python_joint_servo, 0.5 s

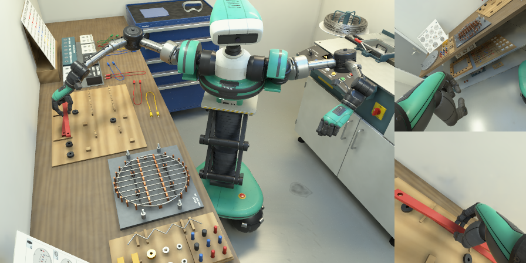R joints 55 110 -56 88 76 -55 50, 383 -717 92, 2 -1 -100, 53 -85 1, 12, tips 14 32 124, 24 59 126, 7 60 126, -10 43 56, -22 42 51. L joints 74 112 -54 112 129 -71 -46, 370 421 163, 1 0 -100, -68 73 -1, 5, tips 18 -32 106, 18 -61 108, 6 -44 74, -10 -41 66, -22 -39 59. Torso joints 217. Base. Camera 1446 130 965, -76 -16 -63, -22 98 1
right.servo_j([0.958, 1.920, -0.969, 1.536, 1.327, -0.963, 0.881])
right.gripper.move(0.012)
right.move_thumb(0.014, 0.032, 0.124)
right.move_index(0.024, 0.059, 0.126)
right.move_middle(0.007, 0.060, 0.126)
right.move_ring(-0.010, 0.043, 0.056)
right.move_little(-0.022, 0.042, 0.051)
left.servo_j([1.296, 1.951, -0.947, 1.953, 2.255, -1.238, -0.804])
left.gripper.move(0.005)
left.move_thumb(0.018, -0.032, 0.106)
left.move_index(0.018, -0.061, 0.108)
left.move_middle(0.006, -0.044, 0.074)
left.move_ring(-0.010, -0.041, 0.066)
left.move_little(-0.022, -0.039, 0.059)
torso.move(0.217)
base.move(0.000, 0.000, 0.000)

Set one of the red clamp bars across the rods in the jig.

right.servo_j([0.919, 1.844, -0.817, 1.848, 1.140, -1.205, 1.236])
right.gripper.move(0.000)
right.move_thumb(0.017, 0.054, 0.116)
right.move_index(0.022, 0.047, 0.122)
right.move_middle(0.006, 0.050, 0.121)
right.move_ring(-0.011, 0.043, 0.055)
left.servo_j([1.296, 1.952, -0.948, 1.952, 2.256, -1.237, -0.805])
left.gripper.move(0.006)
left.move_middle(0.006, -0.043, 0.074)
left.move_ring(-0.010, -0.040, 0.065)
left.move_little(-0.021, -0.040, 0.058)
